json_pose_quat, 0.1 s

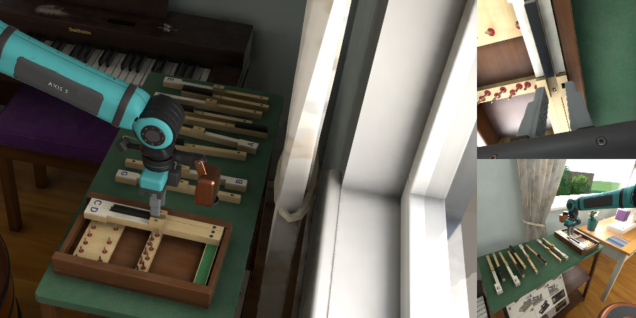R 676 -241 91, 0 0 -100, 37 93 0, 23. Camera 577 -1300 1137, 18 74 -65, 98 -17 9
{"arm": {"position": [0.676, -0.241, 0.091], "rotation": [0.002, -0.187, -0.982, 0.000], "gripper": 0.023}}

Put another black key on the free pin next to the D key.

{"arm": {"position": [0.689, -0.194, 0.092], "rotation": [0.002, -0.179, -0.984, 0.000]}}
